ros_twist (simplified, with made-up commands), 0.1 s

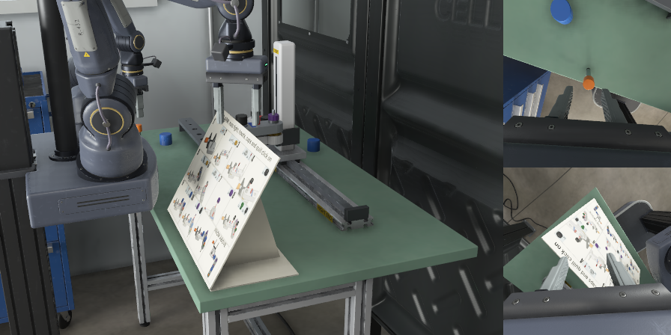R 284 -400 331, 0 0 -100, -84 54 0, 60. L 208 415 149, 1 0 -100, 26 -97 0, 44. Base. Camera -81 -1532 664, 31 89 -34, 94 -33 -2

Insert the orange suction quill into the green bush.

right_twist: {linear: {x: 0.000, y: 0.000, z: 0.000}, angular: {x: 0.00, y: 0.00, z: 0.00}}
right_gripper: {position: 0.060}
left_twist: {linear: {x: 0.011, y: -0.007, z: -0.002}, angular: {x: 0.00, y: 0.00, z: 0.00}}
left_gripper: {position: 0.044}
cmd_vel: {linear: {x: 0.000, y: 0.000}, angular: {z: 0.00}}
